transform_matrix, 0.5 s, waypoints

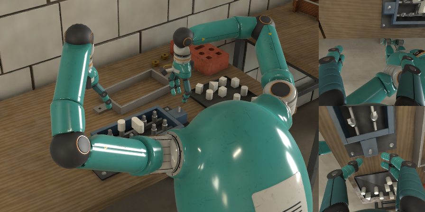R 425 -95 976, 0 0 -100, 99 -10 0, 41, tips 0 -30 145, 12 29 147, -12 29 146. L 244 366 1183, 0 0 -100, 0 -100 0, 126, tips 0 75 145, 12 -74 147, -12 -74 147. Base. Camera -869 859 2059, 68 -45 -58, -54 -84 2
right matrix: 0.103 0.995 0.003 0.425 0.995 -0.103 0.002 -0.095 0.002 0.002 -1.000 0.976; gripper: 0.041; thumb: 0.000 -0.030 0.145; index: 0.012 0.029 0.147; middle: -0.012 0.029 0.146
left matrix: 1.000 0.000 -0.002 0.244 0.000 -1.000 -0.002 0.366 -0.002 0.002 -1.000 1.183; gripper: 0.126; thumb: 0.000 0.075 0.145; index: 0.012 -0.074 0.147; middle: -0.012 -0.074 0.147
base: 0.000 0.000 0.000

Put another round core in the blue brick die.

right matrix: 0.246 0.969 0.002 0.415 0.969 -0.246 -0.002 -0.287 -0.002 0.002 -1.000 0.970; gripper: 0.042
left matrix: 1.000 0.000 0.001 0.244 0.000 -1.000 -0.001 0.366 0.001 0.001 -1.000 1.184
